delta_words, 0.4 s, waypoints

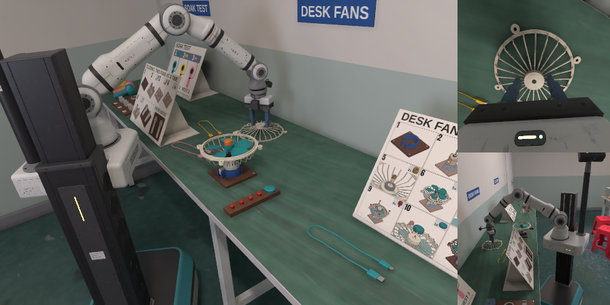R 74 561 1309, 0 100 0, 86 0 -50, 56. Base. Camera 603, -5 46 88, 99 11 0

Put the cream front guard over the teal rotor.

R up 1 tipaway 0 close 28 B500500500
